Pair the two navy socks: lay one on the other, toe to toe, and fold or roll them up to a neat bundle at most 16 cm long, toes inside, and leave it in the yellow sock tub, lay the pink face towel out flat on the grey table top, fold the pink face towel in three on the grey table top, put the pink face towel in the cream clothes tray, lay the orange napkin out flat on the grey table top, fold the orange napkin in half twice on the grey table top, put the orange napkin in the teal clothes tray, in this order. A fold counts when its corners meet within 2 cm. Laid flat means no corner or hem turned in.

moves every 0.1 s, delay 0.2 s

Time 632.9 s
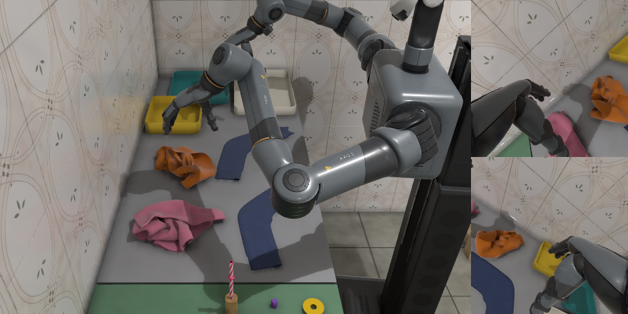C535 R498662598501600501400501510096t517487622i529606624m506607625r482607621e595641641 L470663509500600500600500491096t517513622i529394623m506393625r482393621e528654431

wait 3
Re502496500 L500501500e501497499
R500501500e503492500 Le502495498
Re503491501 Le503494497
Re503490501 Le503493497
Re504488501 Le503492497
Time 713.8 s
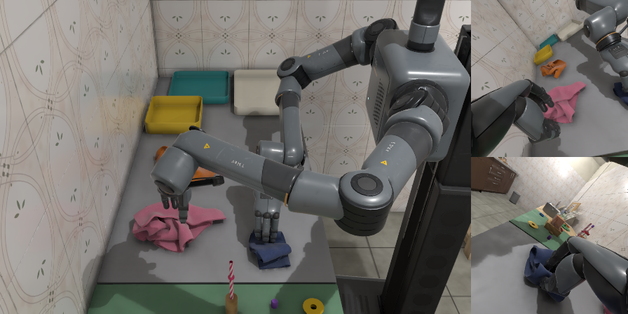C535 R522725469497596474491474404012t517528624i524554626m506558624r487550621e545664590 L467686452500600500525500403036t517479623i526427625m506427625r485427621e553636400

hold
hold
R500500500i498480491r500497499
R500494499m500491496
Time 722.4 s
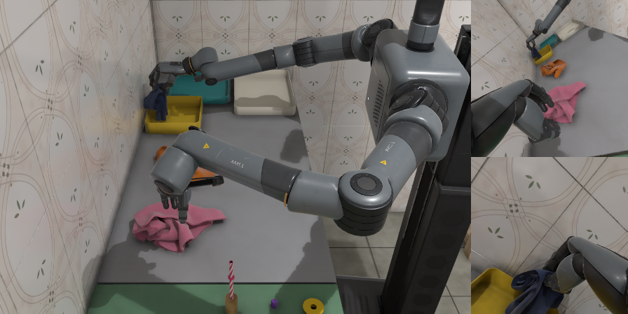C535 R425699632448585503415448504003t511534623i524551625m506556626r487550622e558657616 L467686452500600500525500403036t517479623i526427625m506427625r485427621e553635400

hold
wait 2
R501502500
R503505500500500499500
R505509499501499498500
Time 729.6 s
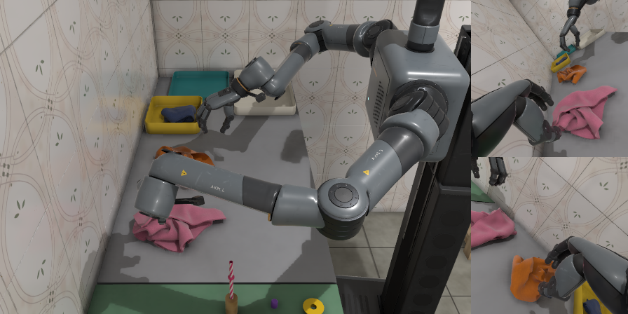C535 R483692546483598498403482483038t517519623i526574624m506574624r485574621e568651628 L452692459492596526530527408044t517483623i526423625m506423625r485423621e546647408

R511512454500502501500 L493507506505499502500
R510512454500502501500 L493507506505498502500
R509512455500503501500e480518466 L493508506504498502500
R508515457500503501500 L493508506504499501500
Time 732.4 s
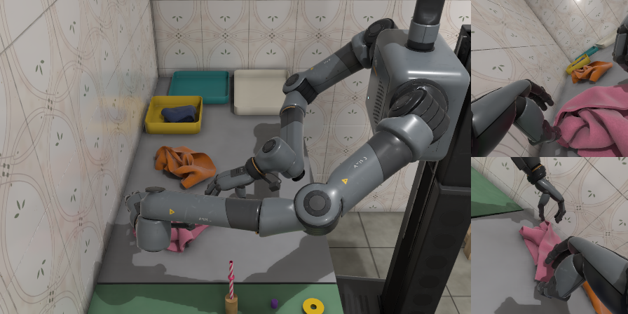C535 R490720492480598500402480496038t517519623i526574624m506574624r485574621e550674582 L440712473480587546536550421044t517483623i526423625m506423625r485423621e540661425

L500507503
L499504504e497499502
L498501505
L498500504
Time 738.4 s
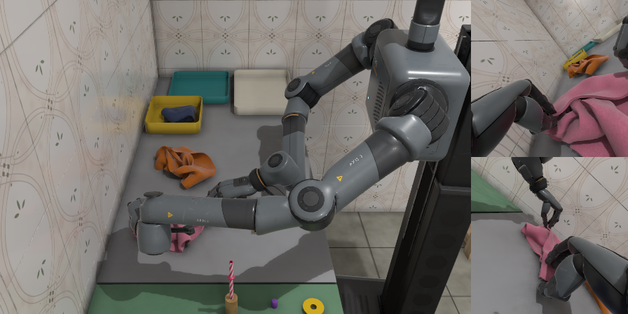C535 R489726491467594500406467496038t517519623i526574624m506574624r485574621e552677579 L439718475480588543536547419000t516464624i524450625m506450625r487452621e538662428

hold
R498501500t500503500i500498500m500498500r500496500
R497502499t500505500i500496500m500496500r501494500
R496502500t500505500m500496500
R496502500t500504500i500496500m500496500r501494500
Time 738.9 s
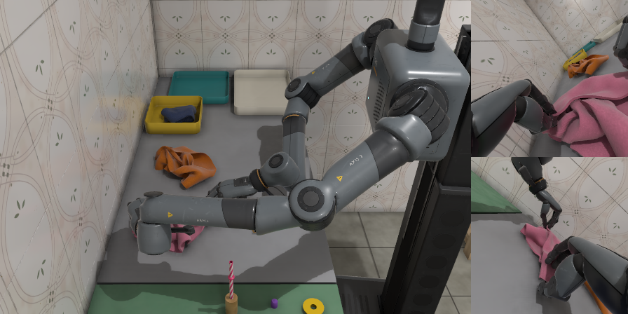C535 R488726491467594500406467496034t517522623i526572624m506573624r485571621e552677579 L439718475480588543536547419000t516464624i524450625m506450625r487452621e538662428

R496503500t500503500i500496500m500496500r501494500
R496503500t500503500i500496500m500496500r501494500
Rt500503500i500496500m500496500r501494500
Rt500503500i500496500m500496500r501494500
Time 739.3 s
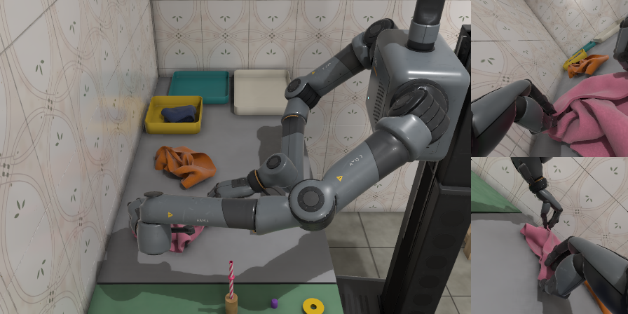C535 R487726491467594500406467496024t517527623i525567624m506567624r486563621e551676579 L439718475480588543536547419000t516464624i524450625m506450625r487452621e538662428

Ri500496500m500496500r501494499
Rt500503500i500496500m500496500r501494499
Ri500496500m500496500r501494500
Rt500503500i500496500m500496500
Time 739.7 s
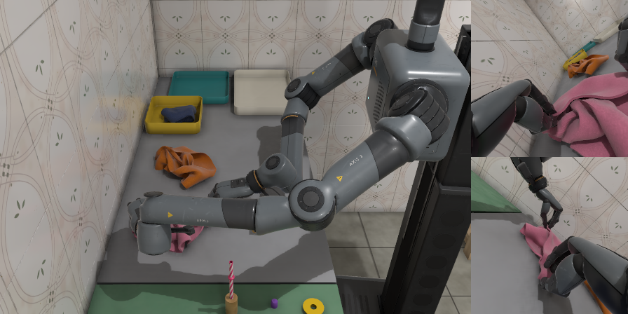C535 R486727491467594500406467496016t517530623i525562624m506563624r487556621e551676579 L439718475480588543536547419000t516464624i524450625m506450625r487452621e538662428

Rt500503500i500496500m500496500r500495500
Rt500503500i500496500m500496500r500494500
Rt500503500i500495500m500495500
Rt500504500i500495500m500495500
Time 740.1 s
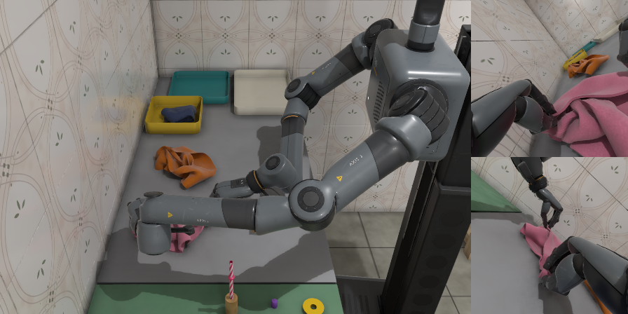C535 R486727491467594500406467496007t517534623i524557625m506557624r487549621e551676578 L439718475480588543536547419000t516464624i524450625m506450625r487452621e538662428

Ri500495500m500495500
Rt500504500i499495500m500495500
Rt500505500i499494499m500494499
Rt500506500m500493499
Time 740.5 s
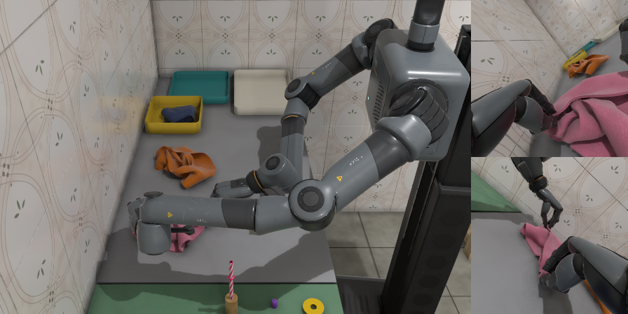C535 R486727491467594500406467496003t517535624i524553625m506554626r487547621e551676578 L439718475480588543536547419000t516464624i524450625m506450625r487452621e538662428

R500501500t500509498i499494498m500495498
Rt502521493i499487495m500492496
Rt503531486i498480491m500488493
Rt504533484i498479490m500487493
Rt504533485
hold
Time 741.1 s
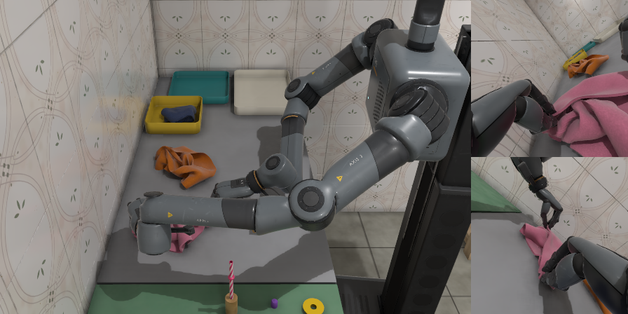C535 R486727491467594500406467496000t517536624i524551625m506553626r487547621e551676578 L439718475480588543536547419000t516464624i524450625m506450625r487452621e538662428

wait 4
R500497500 L500497500
R499494500 L500494500
R499490500 L501492500
R499488500e496495502 L502490500
R499488501 L501489500
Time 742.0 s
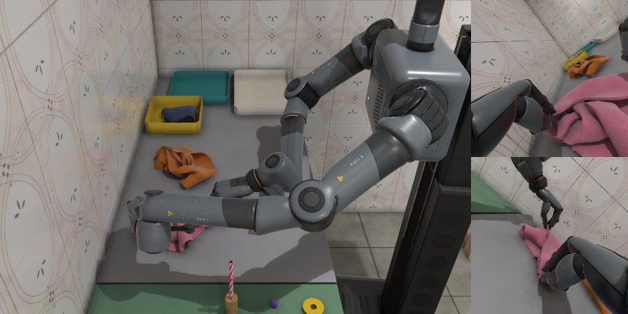C535 R486724491467594500406467496000t517536624i524551625m506553626r487547621e551676579 L439716475480588543536547419000t516464624i524450625m506450625r487452621e538661427

R499488501 L500490500
R499487501 L500490501
R499487501 L501490500
R499490500 L501491500
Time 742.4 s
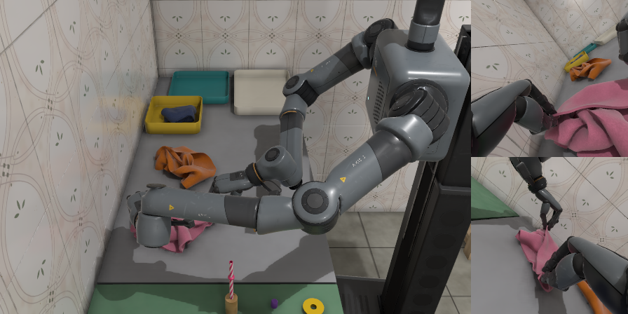C535 R486718491467594500406467496000t517536624i524551625m506553626r487547621e550674580 L439711475480588542536547419000t516464624i524450625m506450625r487452621e539660424

R499493500 L501493500
R500496500
R500498500 L500499500
hold
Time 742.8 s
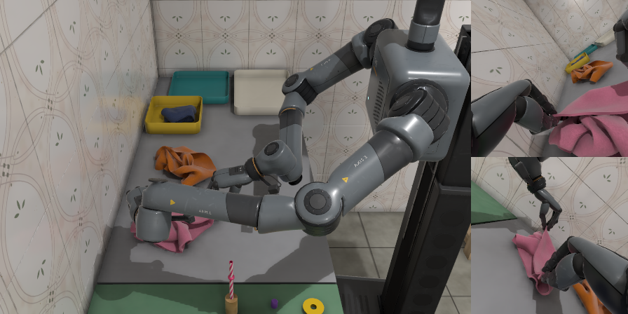C535 R485716491467594500406467496000t517536624i524551625m506553626r487547621e549673580 L439708475480588542536547419000t516464624i524450625m506450625r487452621e540659423

hold
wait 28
R500496500 L500497500500499499500
R500492500500499500500 L500495500
R500488501500498501500e496493505 L500492499500499500500
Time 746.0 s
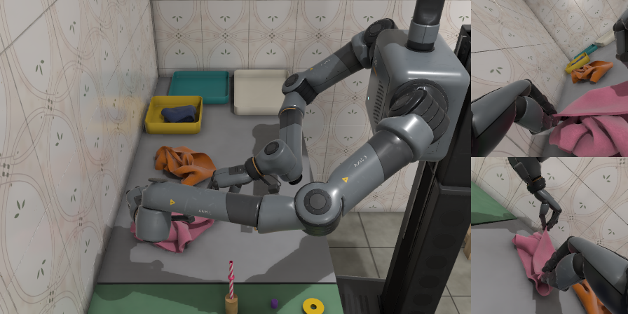C535 R485715491467594500406467496000t517536624i524551625m506553626r487547621e549673580 L439708475481588543537547420000t516464624i524450625m506450626r487452621e540659422

R500485501500498501500 L500489499500498500500
R500482501500497500500 L500487498500497500500e503493490
R500478501499496500500 L500486498500497500500
R500475502499496501500 L500484497501497500500
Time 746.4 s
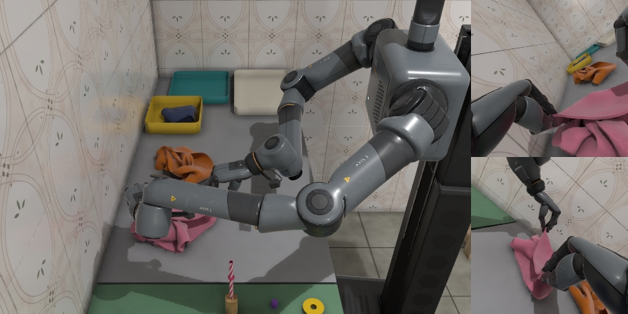C535 R485710491466594499406466493000t517536624i524551625m506553626r487547621e548671582 L439705474480588542539547421000t516464624i524450625m506450626r487452621e541657419

R499475504500496501500 L501483497500497500500
R499475505500496501500e495489511 L500481496500496500500
R498475505500496501500 L499480495500496500500
R498475505500495501500 L499481495500496500500
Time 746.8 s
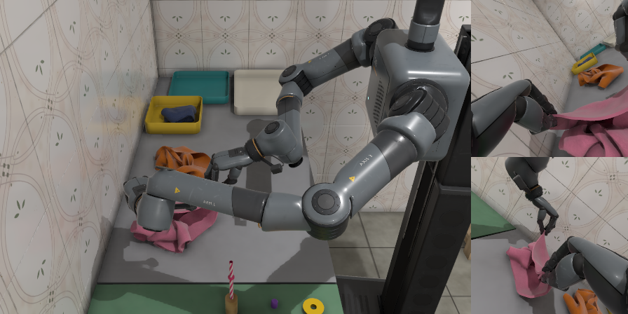C535 R485698492465594496407465487000t517536624i524551625m506552626r487547621e546667587 L439697473478588541543547423000t516464624i524450625m506449626r487452621e543654415

R498475505499495501500 L499480495500495500500e505487489
R497476506499493501500 L500480494500493500500
R495476507500490501500 L502478494500492500500
R494477508500489501500e499483520 L503479493500491500500
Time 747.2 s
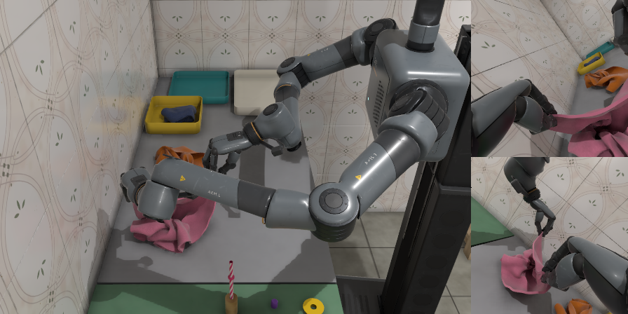C535 R484688495464593492409463480000t517536624i524551625m506552626r487547621e545662592 L439688470475589539550547427000t516464624i524450625m506449626r487452621e546649410

R493478509500489501500 L503478491500490500500
R492479510499490501500 L503478490500490500500
R491480510499490501500 L504479490500491500500
R490481511500489500500 L505480491500491500500e512476487
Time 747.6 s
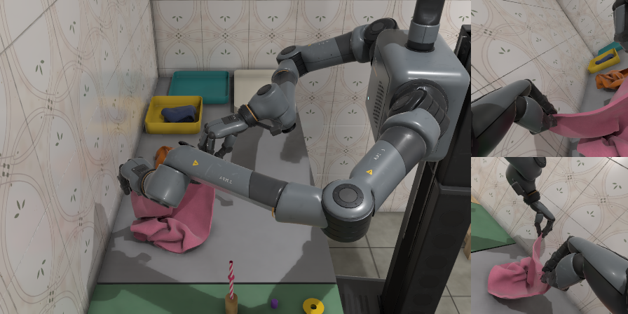C535 R481678498464592486414462466000t517537624i524551625m506552626r487547621e545655600 L440679466469589535560546435000t516464624i524450625m506449626r487452621e551642403

R489480511500489500500 L505479491500491500500
R489480510499489501500 L504479491500491500500
R489482508499489501500 L505480492501491500500
R489482508500490501500 L505482493501490500500
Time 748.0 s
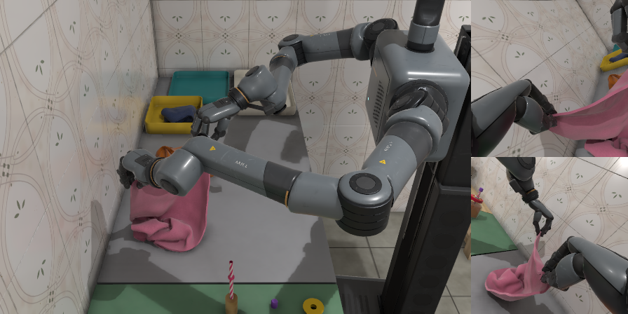C535 R477671502466592481420461454000t517537624i524551625m506552626r487547621e546648607 L441671463466589531567546442000t516464624i524450625m506449626r487452621e555632398

R489482507500490500500e501476510 L505483494500490500500
R488482507499489500500 L506483494500490500500
R487483507499489500500 L506484494500490500500
R486485507500490500500 L506485495500491500500
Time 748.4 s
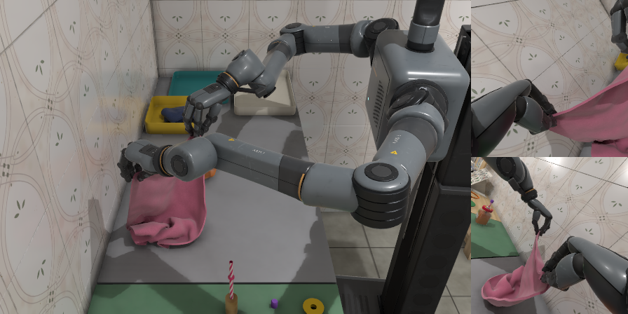C535 R472663504469592476429460442000t517537624i524550625m506553626r487547621e546639611 L444663460461589526575546452000t516464624i524450625m506449626r487452621e560626395

R484484507500490501500 L506484495500490501500
R483485508499489501500 L507485496500490501500
R483485507499489500500 L508486497500490500500
R484487507500491500500 L508487497500491499500
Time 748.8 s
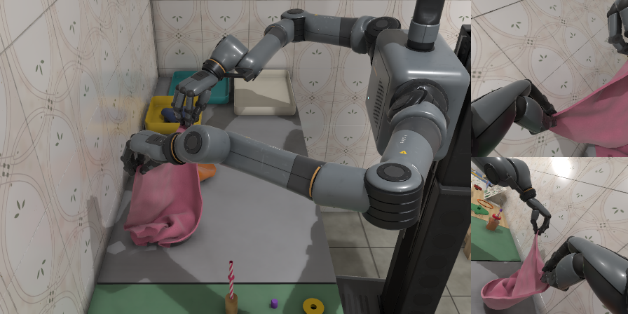C535 R465656507473591469441459430000t517537624i524550625m506553626r487547621e546629612 L447656457457588519581547465000t515464624i524450625m506449626r487452621e564627394

R485488505500491500500 L507489496500492500500
R487491504500492500500 L506492497500493500500
R490492502500494500500 L504493498500494500500
R493495502500495500500e495499493 L504495498500496500500
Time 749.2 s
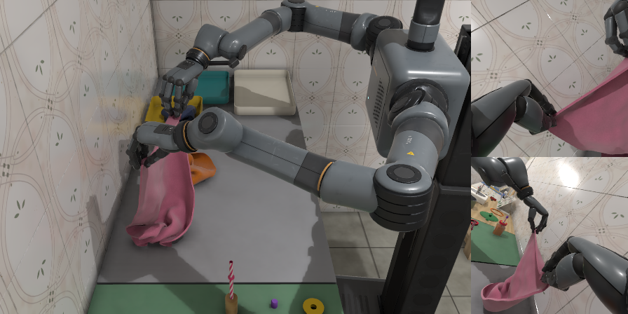C535 R459651509477591466450459424000t517537624i524550625m506553626r487547621e543623609 L449651456455588514585547475000t515464624i524450625m506449626r487452621e566626393

R494496502500496500500 L503496499500497500500
hold
hold
hold
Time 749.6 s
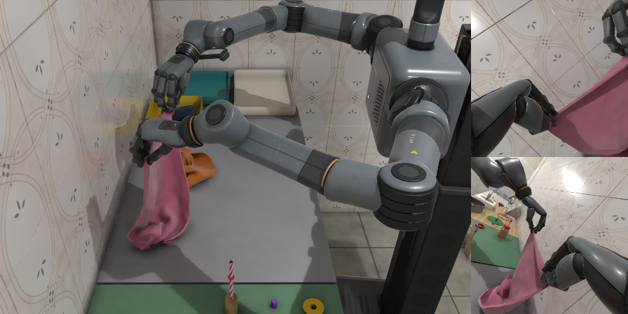C535 R456649510479591464455459421000t517537624i524550625m506553626r487547621e542623606 L451649455455588512586547480000t515464624i524450625m506449626r487452621e567625392

hold
hold
R500499500 L501498499
R500494500499500501500 L500494499
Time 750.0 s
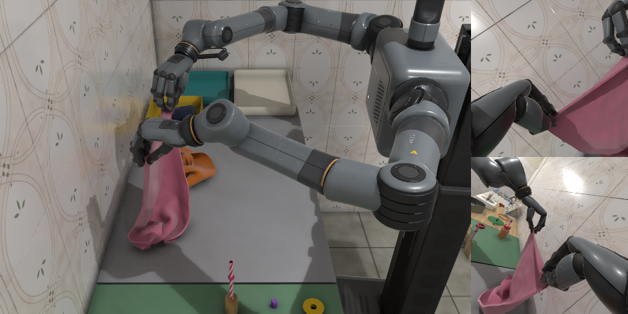C535 R456649510479591464455459421000t517537624i524550625m506553626r487547621e542623606 L451649455455588512586547480000t515464624i524450625m506449626r487452621e567625392

R499489500 L500488500500500501500
R498481501499500501500 L499481499500500502500
R498475502498500501500 L498476498501500502500
R499472502498500502500 L497472497501500502500
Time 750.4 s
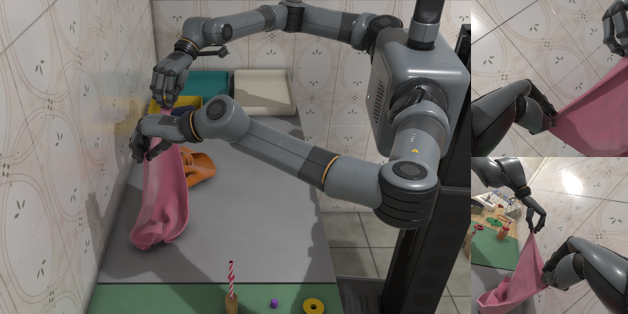C535 R455644510478590463455457421000t517537624i524550625m506553626r487547621e542622606 L450644455453588512585548480000t515464624i524450625m506449626r487452621e567623392

R499471502497500502500 L498471497500500502500
R498471502 L499470498500500502500
R498471502498500501500 L499470499500500502500
R499471501498500502500 L498470498500500502500
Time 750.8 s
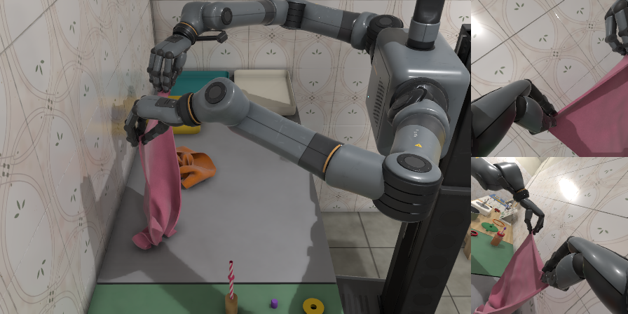C535 R454632510476588460456453423000t517537624i524550625m506553627r487547621e542619606 L449632454451586512584551480000t515464624i524450625m506449626r487452621e567620393

R499471500498500502500 L497470497501500502500
R498471500497500502500 L498470498501500503500
R498472501 L499470498
R499471501498500501500 L499471498500500502500
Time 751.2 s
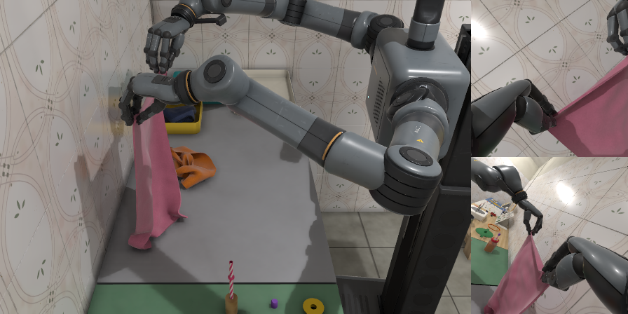C535 R453620510474586456458449425000t517537624i524551625m506552626r487547621e541616604 L448619453448584513582554480000t515464624i524450625m506449626r487452621e566617394

R500471501498500501500e501487495 L500471498501500503500
R500471501498500502500 L500472497501499503500
R500472502498500502500 L501473497500499503500e497495503
R500477502 L500478498500500502500
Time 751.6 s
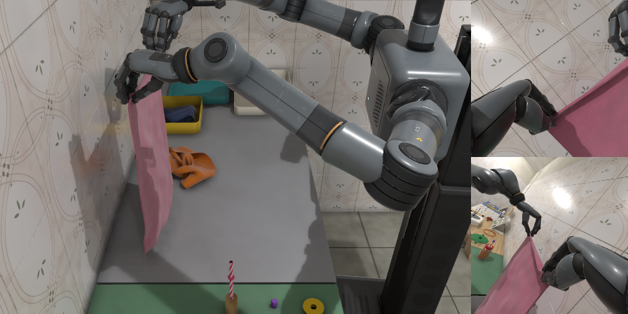C535 R453607510473584454459446426000t517537624i524551625m506553626r487547621e541612602 L448607453445582514580557481000t515464624i524450625m506449626r487452621e563617395

R500485503 L500485499
R500492502 L500493499
R500498501500501500500
R500500501 L499500498
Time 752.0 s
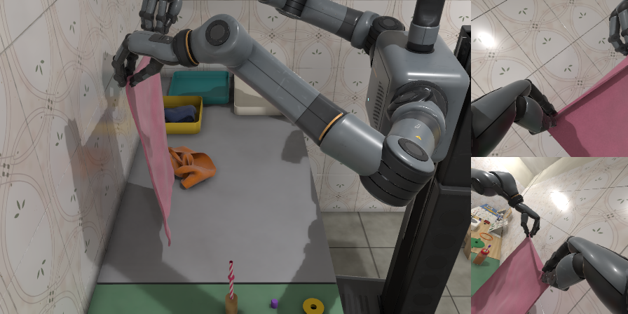C535 R453600511472583453459445427000t517537624i524551625m506553626r487547621e541609600 L448600453444581514579558481000t515464624i524450625m506449626r487452621e562615396

hold
L500500499
hold
hold
